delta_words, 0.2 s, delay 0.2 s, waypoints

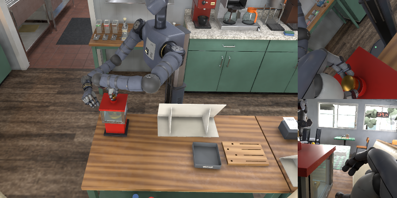R -337 1018 1122, 55 62 -56, -23 -53 -82, 41, tips 15 19 124, 24 75 125, 6 75 125, -10 40 66, -21 39 60. L -212 924 1100, 0 100 1, -37 0 -93, 25, tips 15 -26 125, 23 -65 125, 7 -66 126, -10 -43 56, -22 -42 51. Base. Camera 2000, 1 65 76, 100 -1 0

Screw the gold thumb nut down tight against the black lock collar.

R away 1 tipaway 0 open 1t500500500i500501500m500501500r500500500l500500500 L right 1 away 1 cw 3 close 15t501488497i499504499m500503499r500500500l500500500 B500500499
